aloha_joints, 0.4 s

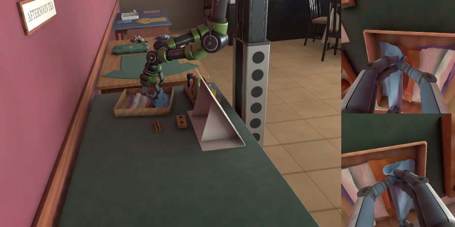R joints -9 -15 94 -15 -52 -151, 374 -190 75, -17 3 -99, -96 24 17, 0, tips 0 -11 143, 12 -2 146, -12 -6 143. L joints -36 1 78 -13 -51 -152, 418 -8 74, -16 3 -99, 96 -24 -17, 0, tips 0 7 143, 12 -6 145, -12 -6 145. Torso joints 840. Base. Camera 465 1630 743, -7 -90 -42, -99 11 -7
[-0.620, 0.023, 1.357, -0.229, -0.887, -2.659, 0.00, 0.000, 0.007, 0.143, 0.012, -0.006, 0.145, -0.012, -0.006, 0.145, -0.157, -0.268, 1.645, -0.265, -0.903, -2.629, 0.00, 0.000, -0.011, 0.143, 0.012, -0.002, 0.146, -0.012, -0.006, 0.143, 0.840, 0.000, 0.000, 0.000]

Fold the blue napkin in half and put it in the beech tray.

[-0.618, 0.030, 1.345, -0.233, -0.879, -2.658, 0.00, 0.000, -0.006, 0.136, 0.012, 0.006, 0.140, -0.012, 0.004, 0.141, -0.154, -0.262, 1.637, -0.268, -0.894, -2.629, 0.00, 0.000, 0.000, 0.137, 0.012, -0.014, 0.138, -0.012, -0.014, 0.139, 0.840, 0.000, 0.000, 0.000]
